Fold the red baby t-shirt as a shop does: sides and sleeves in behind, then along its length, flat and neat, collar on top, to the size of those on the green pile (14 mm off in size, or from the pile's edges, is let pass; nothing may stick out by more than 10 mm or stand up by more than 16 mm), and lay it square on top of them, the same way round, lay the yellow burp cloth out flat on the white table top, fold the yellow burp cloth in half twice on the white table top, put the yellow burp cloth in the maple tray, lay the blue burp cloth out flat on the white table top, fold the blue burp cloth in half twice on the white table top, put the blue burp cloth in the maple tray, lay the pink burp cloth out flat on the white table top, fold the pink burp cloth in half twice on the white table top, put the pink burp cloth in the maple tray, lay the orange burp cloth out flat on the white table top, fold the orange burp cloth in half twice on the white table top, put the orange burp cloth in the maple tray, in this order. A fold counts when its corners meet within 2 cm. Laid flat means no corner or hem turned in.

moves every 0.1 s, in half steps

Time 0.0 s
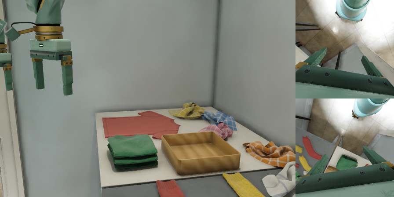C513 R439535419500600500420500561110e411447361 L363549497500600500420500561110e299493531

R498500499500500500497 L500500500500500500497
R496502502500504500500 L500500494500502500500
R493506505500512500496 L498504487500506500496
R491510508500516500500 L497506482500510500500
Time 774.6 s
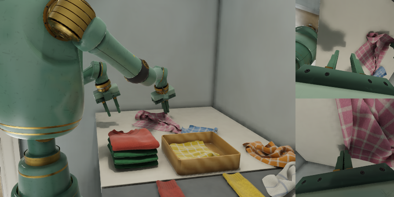C513 R525596577521592533410532470002e489530492 L462589547529594517593468520036e383564559

R505522507
hold
hold
hold
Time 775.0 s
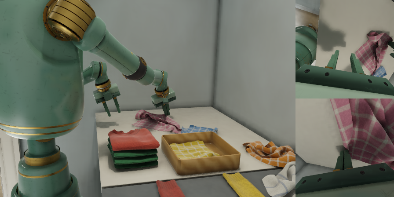C513 R526599578522591534410532472002e487529495 L462589547529594517593468520036e383564559

hold
R502500501503500500515
R506500502504500498500
R509500502504500495500
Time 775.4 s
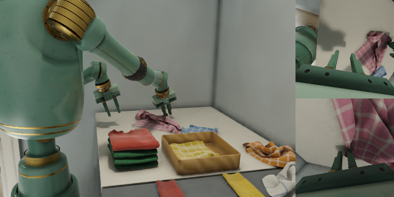C513 R527599578523590536410534473017e488529495 L462589547529594517593468520036e383564559

R509498505505502494512
R509500505505502494500
R512500505505500494500
R516498503505500494500
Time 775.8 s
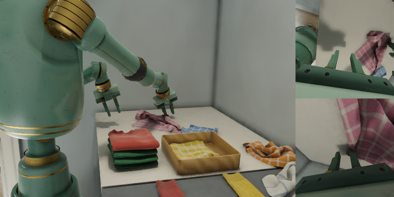C513 R529599579527588539411539475029e488529494 L462589547529594517593468520036e383564559

R519498503505500494500
R519500503504500493500
R517498504504502493500
R514488502
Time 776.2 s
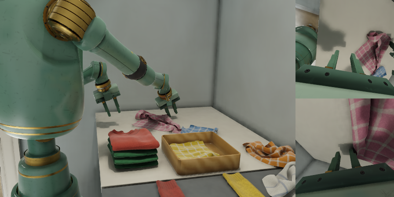C513 R533599580532585541413543476029e487528495 L462589547529594517593468520036e383564559

R511478496
R508468488499498502500
R504460483496496502500
R497452476492492501500
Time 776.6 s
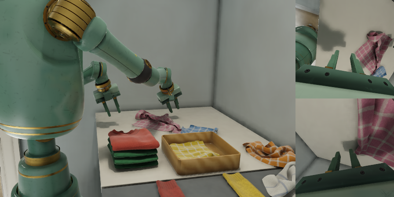C513 R535592578531586541413543475029e492531490 L462589547529594517593468520036e383564559

R488448471487488502500
R480448462483488504500
R474448457483488504500
R471454454483486504500
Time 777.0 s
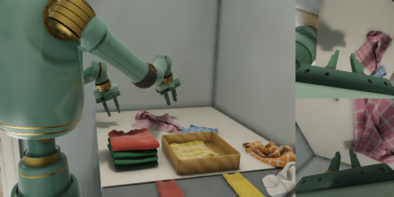C513 R530579569525591533416537461029e497534482 L462589547529594517593468520036e383564559

R469462450483486504507e517508470
R468476452485484506500
R468488454485482506500
R465494458483480504500
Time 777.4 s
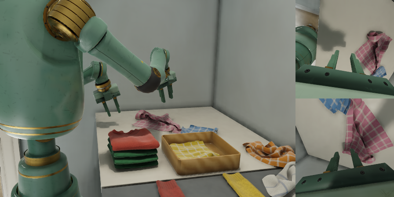C513 R523575559519595526421530447036e500536475 L462589547529594517593468520036e383564559

R464494459483478504500
R464494459485478506500
R463496461485480506500
R461498462485482506500
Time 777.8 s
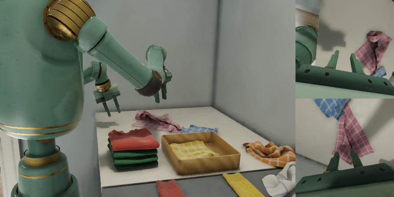C513 R515574550512598518430521432036e500538471 L462589547529594517593468520036e383564559

R463498463486482507500
R466498466488482505500
R466498469489484504500
R469500471489486504500
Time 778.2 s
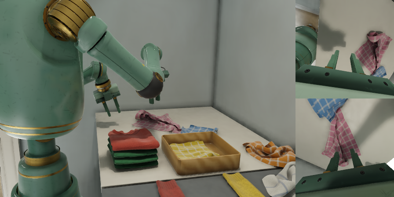C513 R508573543508599511438513423036e501539468 L462589547529594517593468520036e383564559

R474502475492488504500
R484502484
R494500495
R499498502499500502500
